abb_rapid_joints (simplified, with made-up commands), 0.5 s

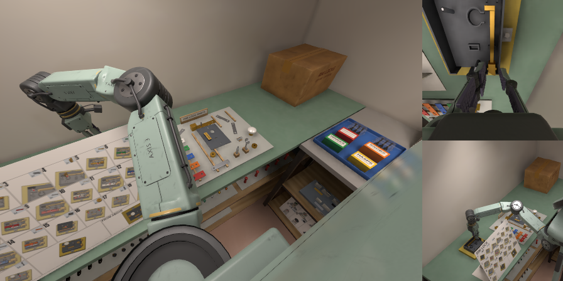R joints 16 111 -109 69 -69 88 137, 827 139 76, 0 -16 -99, 100 1 0, 28. Torso joints 617. Base. Head -30 48. Camera 224 -39 545, 58 -34 -74, -50 -87 0
MoveAbsJ [16.4,111.5,-108.9,69.2,-69.1,88.1,137.2], v10, fine, tool0;
g_MoveTo 27.7;
Set_torso [617.4];
Set_base [0.0,0.0,0.0];
Set_head [-30.0,47.9];

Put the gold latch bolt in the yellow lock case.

MoveAbsJ [16.2,110.8,-107.1,67.2,-67.8,87.0,136.1], v40, fine, tool0;
Set_base [-0.1,0.3,0.0];
